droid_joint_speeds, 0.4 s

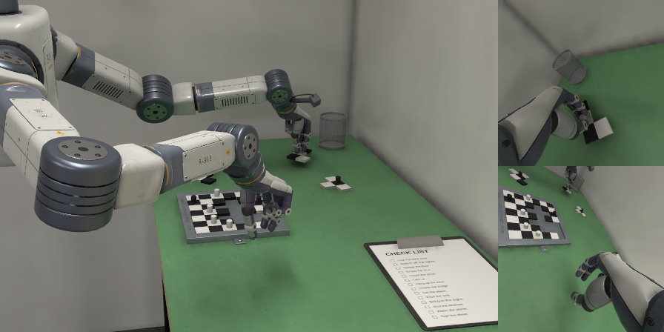R joints 66 68 -78 116 73 -47 8, 502 -232 903, 0 0 -100, 75 67 0, 30, tips 15 24 124, 24 70 125, 6 69 125, -10 40 66, -21 39 60. L joints 55 20 -27 48 3 -74 55, 746 377 843, 0 0 -100, -68 -73 0, 6, tips 15 -37 124, 23 -59 125, 6 -58 125, -10 -42 57, -22 -41 52. Torso joints 688. Base. Camera 265 -1307 1432, 18 92 -35, 98 -20 0

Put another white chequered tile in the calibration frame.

[0.00, 0.00, 0.00, 0.00, 0.00, -0.01, 0.00, 0.69, 0.000, 0.000, 0.000, 0.000, 0.000, 0.000, 0.000, 0.000, 0.000, 0.000, 0.000, 0.000, 0.000, 0.000, 0.000, -0.09, 0.11, -0.02, 0.45, 0.21, -0.18, -0.25, 1.00, 0.000, 0.000, 0.000, 0.000, 0.000, 0.000, 0.000, 0.000, 0.000, 0.000, 0.000, 0.000, 0.000, 0.000, 0.000, -0.002, 0.000, 0.000, 0.000]
